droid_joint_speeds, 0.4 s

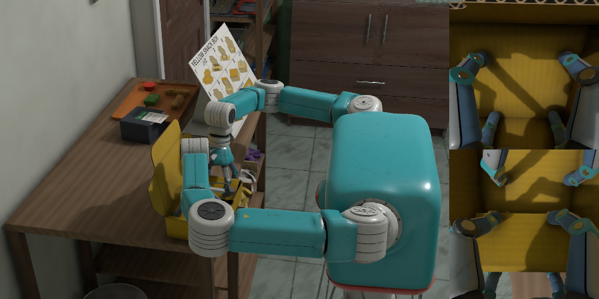R joints 85 40 -58 101 92 -89 126, 449 -59 40, 2 23 -97, 67 -73 -16, 75, tips 0 -45 123, 46 0 123, 0 44 123, -44 0 123. L joints 93 35 -70 90 -87 92 -154, 473 65 14, 1 -1 -100, -67 74 -1, 111, tips 0 62 123, 61 0 123, 0 -62 123, -61 0 123. Torso joints 320. Base. Camera 121 1248 953, 20 -84 -51, -98 -22 -2

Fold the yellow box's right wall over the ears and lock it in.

[0.02, -0.01, -0.02, -0.03, 0.00, -0.03, -0.01, 0.44, 0.000, 0.000, 0.000, 0.004, 0.000, 0.001, 0.000, -0.015, 0.000, 0.013, 0.000, 0.000, 0.00, 0.00, 0.00, 0.00, 0.00, 0.00, 0.00, 0.30, 0.000, -0.032, 0.001, -0.018, 0.000, -0.003, 0.000, 0.031, 0.000, 0.015, 0.000, -0.005, 0.000, 0.000, 0.000, 0.000]
